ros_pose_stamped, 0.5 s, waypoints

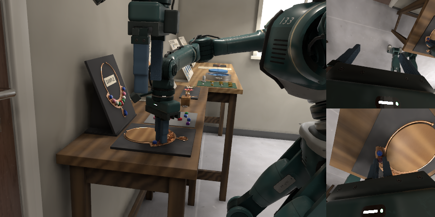R 440 102 28, -1 -1 -100, 72 -69 0, 13. L 412 435 263, 0 0 -100, 0 -100 0, 110. Base. Camera 309 927 349, 15 -95 -26, -99 -17 4
right_pose: {position: {x: 0.4403, y: 0.1024, z: 0.0280}, orientation: {x: 0.920, y: 0.392, z: -0.004, w: 0.002}}
right_gripper: {position: 0.0126}
left_pose: {position: {x: 0.4122, y: 0.4352, z: 0.2627}, orientation: {x: 1.000, y: 0.001, z: 0.000, w: 0.000}}
left_gripper: {position: 0.1100}
base: {forward: 0.0000, left: 0.0000, turn_left: 0.000}

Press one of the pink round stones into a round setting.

right_pose: {position: {x: 0.4402, y: 0.1028, z: 0.0300}, orientation: {x: 0.920, y: 0.391, z: -0.003, w: -0.002}}
right_gripper: {position: 0.0073}
left_pose: {position: {x: 0.4123, y: 0.4351, z: 0.2633}, orientation: {x: 1.000, y: 0.001, z: 0.000, w: 0.000}}
base: {forward: 0.0000, left: 0.0003, turn_left: 0.000}
